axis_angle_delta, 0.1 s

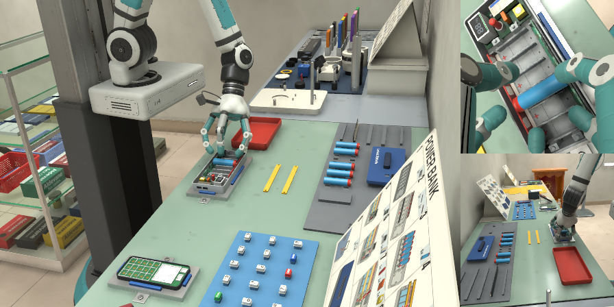R 394 -72 815, 9 -54 -84, -15 83 -54, 64, tips 0 -40 147, 37 -12 146, 24 32 146, -24 32 146, -38 -12 147. Base. Camera 972 -1015 1343, -46 77 -44, 87 48 -7

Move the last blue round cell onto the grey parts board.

position: 0.0 0.0 0.1; rotation: 0.99 0.16 0.00 9.3; gripper: 7.5; thumb: 0.0 -0.1 0.0; index: 0.1 0.0 0.0; middle: 0.4 0.6 0.1; ring: -0.4 0.7 0.1; little: 0.0 0.0 0.0
base: 0.0 0.0 0.0
